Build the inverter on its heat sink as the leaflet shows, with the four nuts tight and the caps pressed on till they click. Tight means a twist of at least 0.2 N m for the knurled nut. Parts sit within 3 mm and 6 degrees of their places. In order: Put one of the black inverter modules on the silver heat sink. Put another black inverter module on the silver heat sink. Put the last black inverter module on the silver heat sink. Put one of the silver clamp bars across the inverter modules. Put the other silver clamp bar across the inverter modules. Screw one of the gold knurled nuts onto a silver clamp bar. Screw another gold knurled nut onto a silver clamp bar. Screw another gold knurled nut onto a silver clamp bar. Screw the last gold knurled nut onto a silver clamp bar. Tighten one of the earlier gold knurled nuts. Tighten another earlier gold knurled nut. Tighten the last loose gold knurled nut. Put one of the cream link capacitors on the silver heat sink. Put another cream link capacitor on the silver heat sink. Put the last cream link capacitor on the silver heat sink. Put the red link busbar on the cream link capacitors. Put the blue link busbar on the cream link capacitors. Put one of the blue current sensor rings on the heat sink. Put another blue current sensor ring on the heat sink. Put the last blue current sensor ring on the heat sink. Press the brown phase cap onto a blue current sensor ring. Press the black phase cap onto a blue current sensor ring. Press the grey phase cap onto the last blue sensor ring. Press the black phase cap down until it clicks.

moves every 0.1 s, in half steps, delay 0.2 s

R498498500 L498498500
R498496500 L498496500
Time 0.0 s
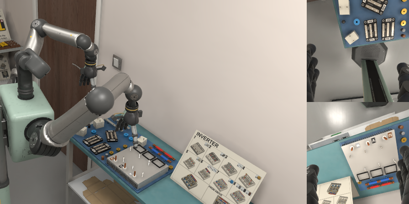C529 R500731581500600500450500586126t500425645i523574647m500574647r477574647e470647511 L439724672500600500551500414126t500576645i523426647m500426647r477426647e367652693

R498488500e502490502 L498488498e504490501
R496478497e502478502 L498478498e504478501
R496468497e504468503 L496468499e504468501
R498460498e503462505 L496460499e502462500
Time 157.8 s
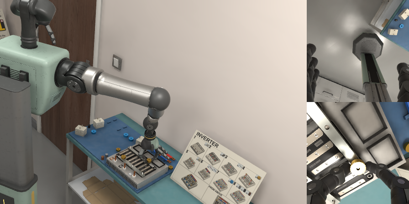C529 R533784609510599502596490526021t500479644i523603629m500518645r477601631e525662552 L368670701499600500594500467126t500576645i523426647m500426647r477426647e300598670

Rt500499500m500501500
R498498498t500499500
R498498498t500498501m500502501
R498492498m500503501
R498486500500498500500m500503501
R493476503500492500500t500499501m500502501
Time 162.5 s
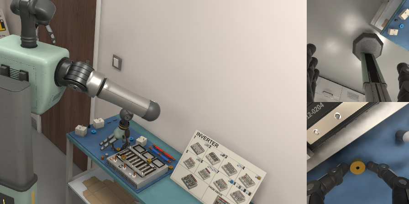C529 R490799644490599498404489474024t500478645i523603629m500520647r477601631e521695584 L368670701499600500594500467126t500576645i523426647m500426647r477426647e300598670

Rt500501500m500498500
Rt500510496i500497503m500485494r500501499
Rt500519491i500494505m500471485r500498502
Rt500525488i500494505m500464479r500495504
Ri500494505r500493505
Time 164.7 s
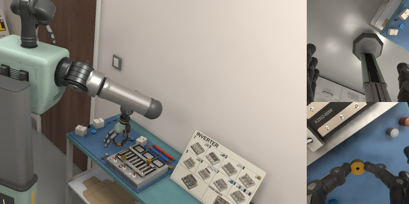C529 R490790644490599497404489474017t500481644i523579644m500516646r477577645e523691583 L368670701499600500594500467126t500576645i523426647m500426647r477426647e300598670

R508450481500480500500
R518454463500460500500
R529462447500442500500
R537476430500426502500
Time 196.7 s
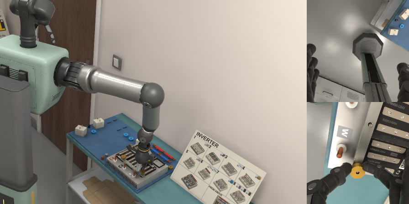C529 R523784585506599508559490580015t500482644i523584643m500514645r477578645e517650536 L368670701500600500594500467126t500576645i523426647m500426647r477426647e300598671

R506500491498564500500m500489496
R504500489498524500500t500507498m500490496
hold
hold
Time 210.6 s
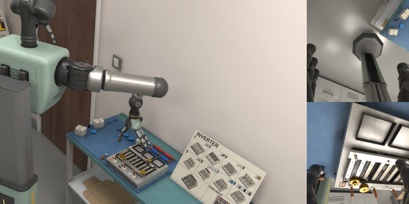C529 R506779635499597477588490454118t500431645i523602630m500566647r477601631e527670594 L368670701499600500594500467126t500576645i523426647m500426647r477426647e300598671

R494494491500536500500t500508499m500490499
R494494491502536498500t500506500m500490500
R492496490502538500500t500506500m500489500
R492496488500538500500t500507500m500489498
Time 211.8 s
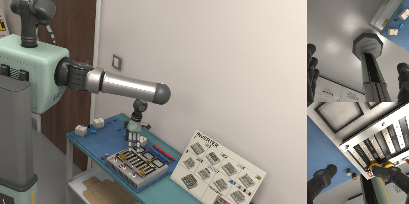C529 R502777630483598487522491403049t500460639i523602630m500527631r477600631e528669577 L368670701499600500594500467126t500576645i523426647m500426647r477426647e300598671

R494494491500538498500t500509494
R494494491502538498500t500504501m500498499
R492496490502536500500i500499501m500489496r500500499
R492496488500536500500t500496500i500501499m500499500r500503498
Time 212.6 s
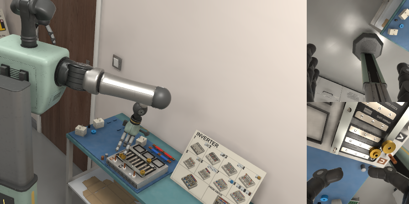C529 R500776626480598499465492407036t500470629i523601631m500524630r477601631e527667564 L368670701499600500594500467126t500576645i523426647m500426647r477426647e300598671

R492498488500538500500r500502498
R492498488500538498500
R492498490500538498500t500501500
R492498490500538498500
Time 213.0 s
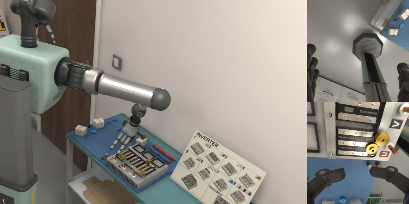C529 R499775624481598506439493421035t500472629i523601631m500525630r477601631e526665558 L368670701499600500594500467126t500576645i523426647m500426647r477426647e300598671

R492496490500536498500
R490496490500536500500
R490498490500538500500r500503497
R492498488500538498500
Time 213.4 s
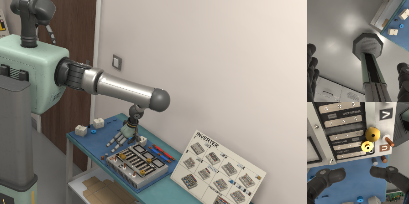C529 R498775622484598511419493441034t500473629i523601631m500525631r477601631e525664554 L368670701499600500594500467126t500576645i523426647m500426647r477426647e300598671

R492496488500538498500
R492496490500538498500
R490498490500538498500
R492498490500536498500
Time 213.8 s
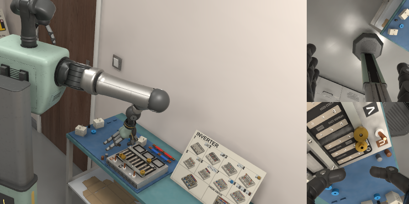C529 R496775620489598515405494468034t500473629i523601631m500525631r477601631e524663551 L368670701499600500594500467126t500576645i523426647m500426647r477426647e300598671

R492498490500536500500
R492500490500536500500
R491504492500534498500
R493510493500528498500
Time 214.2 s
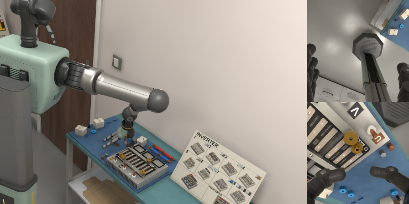C529 R495775619494598517400495496034t500473629i523601631m500525631r477601631e524662549 L368670701499600500594500467126t500576645i523426647m500426647r477426647e300598671

R493518493500520500500
R495520495498510500500
R498516500
hold
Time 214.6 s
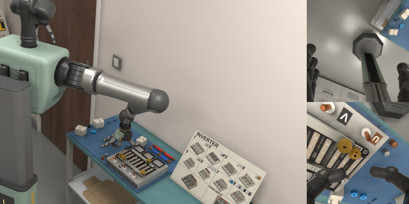C529 R494779617497598518401495512034t500473629i523601631m500525631r477601631e524663550 L368670701499600500594500467126t500576645i523426647m500426647r477426647e300598671

hold
R496498497
hold
R498500498t500499500m500501500
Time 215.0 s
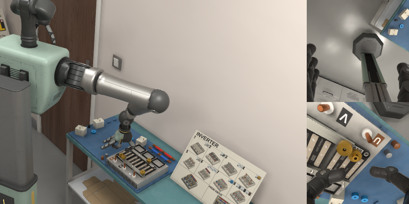C529 R494780618497598517401495512034t500473629i523601631m500525631r477601631e524664551 L368670701499600500594500467126t500576645i523426647m500426647r477426647e300598671

R498506500
R498514500
R500522498
R500524498500502500500
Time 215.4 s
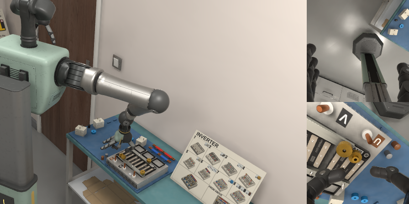C529 R494782618497598517401495511036t500472629i523601631m500526631r477601631e525664552 L368670701499600500594500467126t500576645i523426647m500426647r477426647e300598671

R498522500
R498522498
R499520496
R498516498502500498500
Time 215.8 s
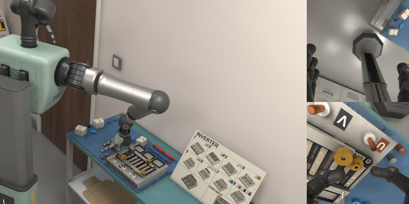C529 R495787618497598517401495512036t500472629i523601631m500526631r477601631e525667555 L368670701499600500594500467126t500576645i523426647m500426647r477426647e300598671

R498510500
R498504500
R498502500
hold
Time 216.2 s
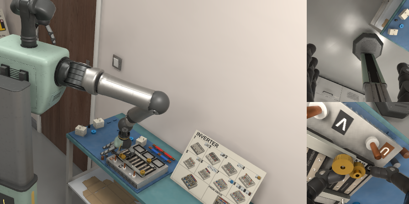C529 R495790618498598518401496512036t500472629i523601631m500526631r477601631e526668556 L368670701499600500594500467126t500576645i523426647m500426647r477426647e300598671

hold
R496502499
R496504499t500500501
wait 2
R496502497t500503501i500502498m500497500r500502498
R496500497t500505501m500495500
Rt500504501m500495500
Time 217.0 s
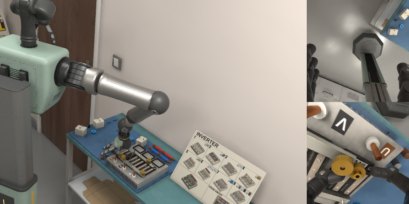C529 R495791618498598518401496512036t500472628i523601631m500526631r477601631e526668556 L368670701499600500594500467126t500576645i523426647m500426647r477426647e300598671

Rt500503501i500502498m500495500
Rt500502501m500495500
Rt500502501m500495500
Rt500503500m500495500
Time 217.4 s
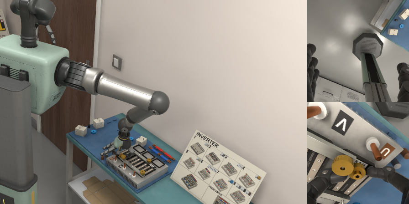C529 R495790617498598518401496512026t500476628i523600631m500520631r477600632e526668556 L368670701499600500594500467126t500576645i523426647m500426647r477426647e300598671

Rt500503500m500495500
R498498500t500499500m500498499
R498492500t500501499i500500499m500496497r500500499
R498488500t500502499i500496503m500495497r500497503
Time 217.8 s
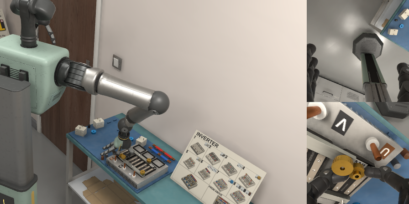C529 R495790617498598518401496512021t500478629i523600631m500516631r477600632e526668556 L368670701499600500594500467126t500576645i523426647m500426647r477426647e300598671

R498484500t500504499i500495504r500495504
R498482498t500503499m500497499
R498480498i500501499r500499501
R496480499i500503498r500499500
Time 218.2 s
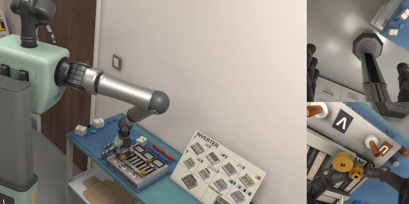C529 R495788618498598518401496512020t500478629i523593637m500515630r477595635e525667554 L368670701499600500594500467126t500576645i523426647m500426647r477426647e300598671

R496480499m500497499
R498480500
R498480500r500497502
R498488500
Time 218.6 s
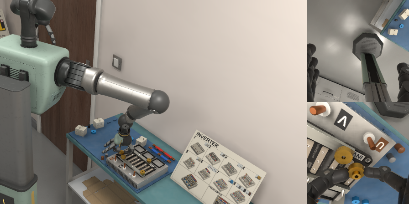C529 R495784617498598518401496512020t500478629i523594636m500516631r477593636e525665552 L368670701499600500594500467126t500576645i523426647m500426647r477426647e300598671

hold
hold
R498498498
R498496498
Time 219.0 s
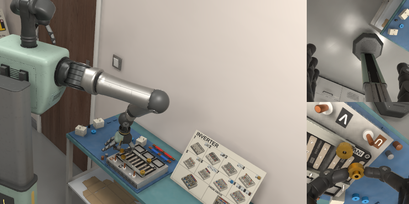C529 R495782618498598518401496512020t500478629i523595636m500516631r477590638e525664552 L368670701499600500594500467126t500576645i523426647m500426647r477426647e300598671

R496488499500502500500
R491478506500506500500
R475476521500520500500
R458478536500534500500
R445486552500548500500
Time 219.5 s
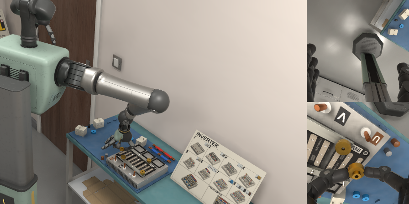C529 R492779620499598518402495519020t500478629i523595636m500516631r477590638e525664553 L368670701499600500594500467126t500576645i523426647m500426647r477426647e300598671

R434494562498560498500
R430498565498562498500m500496498e507562646
R432500564500560500500t500503499m500495498r500498501e489552653
R432500562500562500500t500504499i500499501m500494498r500496502e474546660
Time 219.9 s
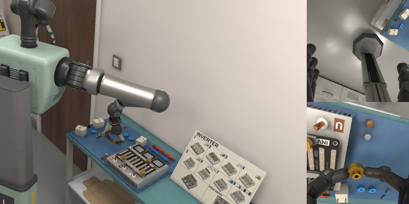C529 R479777632506598517418496557020t500478629i523595636m500516631r477590638e527676576 L368670701499600500594501467126t500576645i523426647m500426647r477426647e300598671

R433498560500562500500i500498502r500495503e456528665
R433498560500562500500i500497502r500495503e444502666
R435498560498560500500e436488652
R449498549496548507500m500494497r500497502e455490589
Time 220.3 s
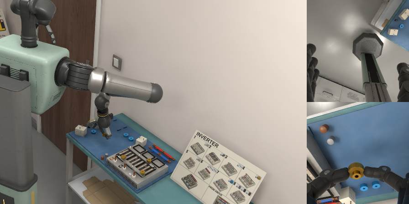C529 R465777646513598512452495588019t500478629i523592638m500516631r477586641e519681611 L368670701499600500594501467126t500576645i523426647m500426647r477426647e300598671

R465498532496534518500e492496517
R485498513496518528500e524498460
R500498500497506536500e542494425
R505500497498500538500
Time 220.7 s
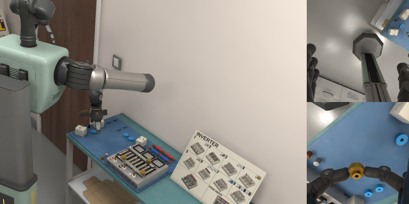C529 R457777654504600506478495597019t500478629i523589640m500516631r477583643e515680619 L367670702500600500594500467126t500576645i523426647m500426647r477426647e300598671

R507500497498498538500
R504500501498500540500
R502500500498500540500
R504498501498498538500
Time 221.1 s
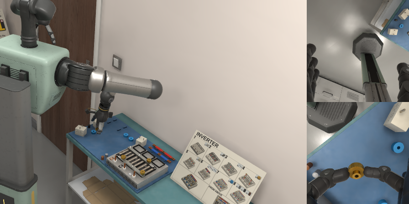C529 R457777654475597504480491598019t500478629i523589640m500516631r477583643e523679603 L368670701499600500594500467126t500576645i523426647m500426647r477426647e300598671

R504498499498498538500i500503498
R502500498498500538500t500503499m500495498r500501499
R503502496498500538500i500504497m500496498r500502499
R502506498499500536500t500502499i500504497r500504497
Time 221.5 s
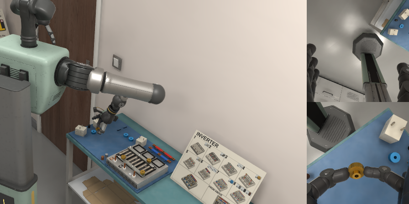C529 R457777654448585501482487598019t500478629i523590640m500516631r477583643e525680594 L368670701500600500594500467126t500576645i523426647m500426647r477426647e300598671

R502510498498500530500i500504497r500505497
R500522498498500520500r500505497
R498534500500500510500i500504497r500504498e492514521
R496540497e490518518
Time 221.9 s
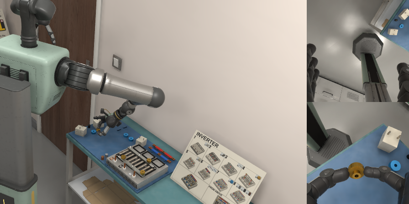C529 R458780654430572500485485598020t500478629i523592638m500516631r477588640e524683594 L368670701499600500594500467126t500576645i523426647m500426647r477426647e300598671

R498542498e489524514
R496544497e488524518
R498542498
R498542498
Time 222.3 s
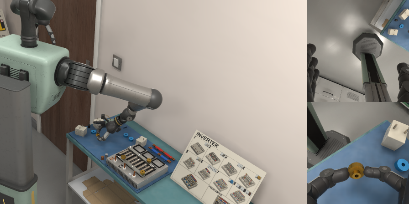C529 R457789654429570500485485598020t500478629i523593637m500516631r477590639e522688597 L368670701499600500594500467126t500576645i523426647m500426647r477426647e300598671

R498540498
R498530498
R498522498
R498516498
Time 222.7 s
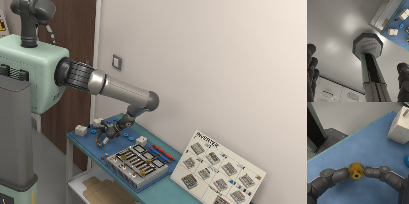C529 R457798654429570500485485598020t500478629i523593637m500516631r477590639e519692600 L368670701499600500594500467126t500576645i523426647m500426647r477426647e300598671

R498512498
R500510498
R498506498
R498502498
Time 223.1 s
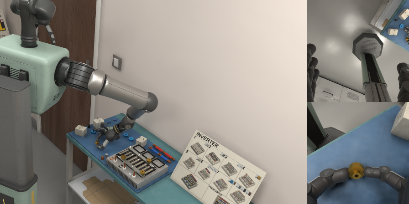C529 R458801654429570500485485598020t500478629i523593637m500516631r477590639e518694601 L368670701499600500594500467126t500576645i523426647m500426647r477426647e300598671

hold
Ri500503498
Rt500503499i500502498m500495498r500499500
Ri500501499m500494498r500497501
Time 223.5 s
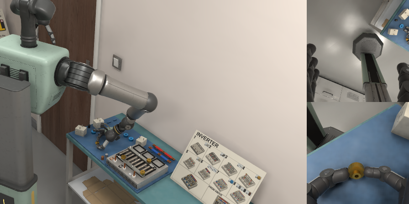C529 R458801654429570500485484598020t500478629i523593637m500516631r477590639e518694601 L368670701500600500594500467126t500576645i523426647m500426647r477426647e300598671

R500500498i500499501r500495503
R504502499i500495503r500495503
R507502497
R507502497i500497502r500494503
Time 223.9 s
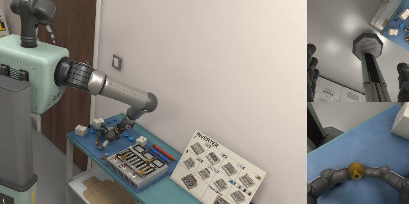C529 R458801655429570501485484598019t500478628i523593637m500516631r477588639e518694601 L368670701500600500594500467126t500576645i523426647m500426647r477426647e300598671

R509504498i500495503
R511504498
R511504496
R509506496
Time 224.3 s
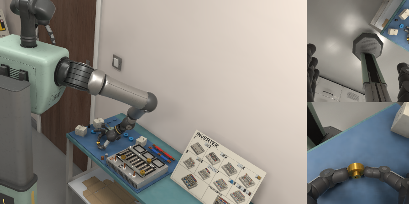C529 R459802655429570501484483597019t500478629i523586641m500516631r477587640e518694601 L368670701500600500594500467126t500576645i523426647m500426647r477426647e300598671

R509506498i500498501m500494497
hold
hold
Ri500499501m500495498r500497502
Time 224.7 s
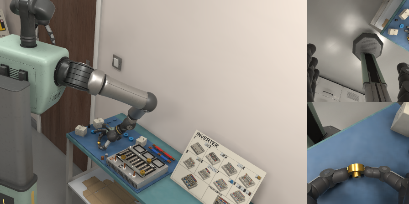C529 R460802655429570501484482597019t500478629i523584642m500516631r477587640e518694602 L368670701500600500594500467126t500576645i523426647m500426647r477426647e300598671

Rt500501500i500499500m500498499r500499501
Rt500499500i500501500m500500501r500499500
Ri500501499m500501500r500499500
Rt500499500
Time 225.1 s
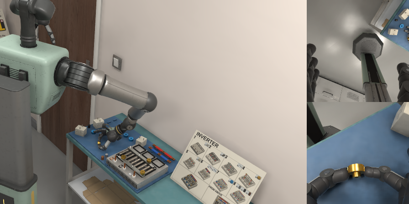C529 R460802655429570501483482597021t500478629i523584643m500516631r477587640e518694601 L368670701500600500594500467126t500576645i523426647m500426647r477426647e300598671

Rt500498500m500501499r500499501
Rt500497500m500502499r500499501
Rt500495500m500503499
R505504497m500502500
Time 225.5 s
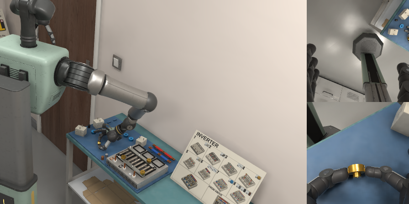C529 R460802655429570501484483597023t500477628i523584642m500518631r477588640e518694601 L368670701500600500594500467126t500576645i523426647m500426647r477426647e300598671

Rt500496500r500498501
Rt500497501
Rt500497501
Rr500498502
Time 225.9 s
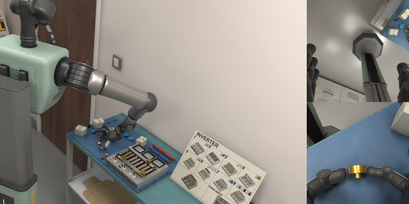C529 R460802655429570501484483597029t500474628i523584642m500520631r477588640e518694601 L368670701500600500594500467126t500576645i523426647m500426647r477426647e300598671

Rr500498502
Rt500497501m500501500r500497502
Rt500494502i500508495m500506500r500502498
Rt500492503i500512492m500507500r500508494
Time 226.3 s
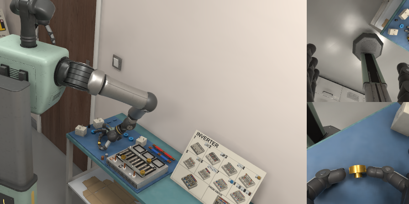C529 R460802655429570501484483597030t500473628i523584642m500520631r477587640e518694601 L368670701500600500594500467126t500576645i523426647m500426647r477426647e300598671

Rt500492503i500514490r500510493
Rt500492502r500510493
Rt500492502i500507495r500508494
Ri500504497r500506496
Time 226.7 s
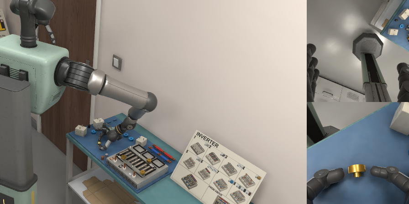C529 R460802655429570500485484598039t500470628i523598633m500527631r477596634e518694602 L368670701500600500594500467126t500576645i523426647m500426647r477426647e300598671

Ri500502498r500504497
hold
R502498492i500503497
R502490492i500504496
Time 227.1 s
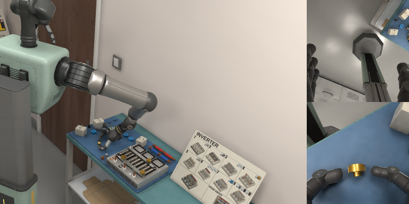C529 R460802655429571500485485598041t500468628i523599632m500527631r477603629e518694602 L368670701500600500594500467126t500576645i523426647m500426647r477426647e300598671

R499474496i500504496
R498460500t500503500i500504496
R498462500t500506499i500504496
R498468500t500507499i500504496
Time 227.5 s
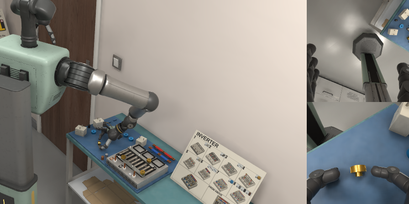C529 R461797654429571500485485598045t500464630i523599633m500527631r477603629e520692599 L368670701499600500594500467126t500576645i523426647m500426647r477426647e300598671

R498480500t500505499
hold
hold
Ri500504496
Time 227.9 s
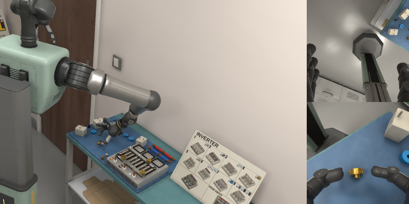C529 R461793655429571500485485598039t500470629i523598633m500527631r477603629e521689598 L368670701500600500594500467126t500576645i523426647m500426647r477426647e300598671

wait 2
R500498498
Ri500504496
hold
R498500498
hold
R498494498i500504496
R498484500i500506494
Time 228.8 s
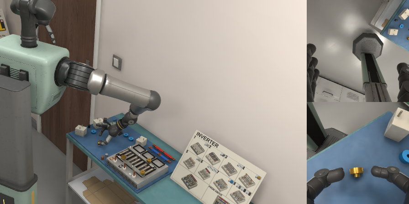C529 R461793654429571500485485598038t500471629i523598633m500527631r477603629e521689598 L368670701499600500594500467126t500576645i523426647m500426647r477426647e300598671

R498472500e506482499
R498458500500500498500
R498454498499500494500i500504496
R496462499500500488500
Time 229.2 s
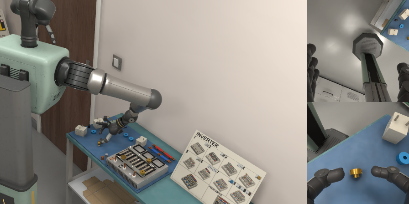C529 R461787655430571500485485598038t500471629i523599632m500527631r477603629e522686596 L368670701499600500594500467126t500576645i523426647m500426647r477426647e300598671

R496476499500500480500
R496488499500500471500
R494494499499498467500
R494496499499498467500i500504496
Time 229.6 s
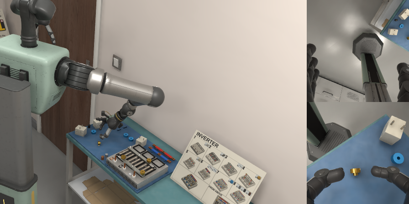C529 R461782654441581500483487598038t500471629i523599633m500527631r477603629e524682595 L368670701499600500594500467126t500576645i523426647m500426647r477426647e300598671

R494496499500500467500
R494496499501500465500
R495498497499500465500
R496498499499500465500i500504496e485496552
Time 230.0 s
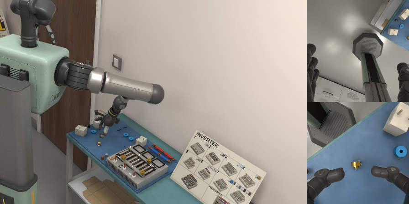C529 R460782654463593500480492598038t500471629i523598633m500527631r477603629e523680599 L368670701499600500594500467126t500576645i523426647m500426647r477426647e300598671

R494498499500498467500
R494496499500498467500
R495498497500500469500
R496498499500500478500i500504496
